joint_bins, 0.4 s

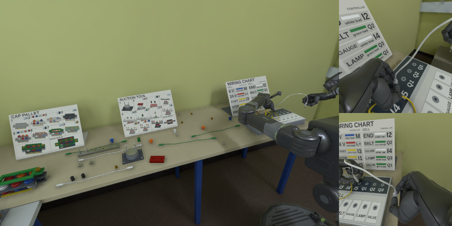R joints 116 83 -97 105 -73 44 -144, 540 -325 901, 6 64 -77, 100 -9 0, 2, tips 18 34 106, 18 56 108, 7 45 63, -10 43 56, -22 42 51. L joints 101 13 -87 72 94 -42 37, 611 -132 849, -24 -50 -83, -86 50 -4, 2, tips 18 -34 107, 18 -56 109, 7 -45 63, -10 -43 56, -22 -42 51. Torso joints 140. Base. Camera -384 889 1496, 88 -15 -46, -20 -98 -6

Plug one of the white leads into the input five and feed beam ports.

128 128 128 128 128 128 128 0 128 128 128 128 128 128 128 128 128 128 128 128 128 128 128 126 128 128 127 127 129 127 0 128 128 128 128 128 128 128 128 128 128 128 128 128 128 128 128 128 128 128
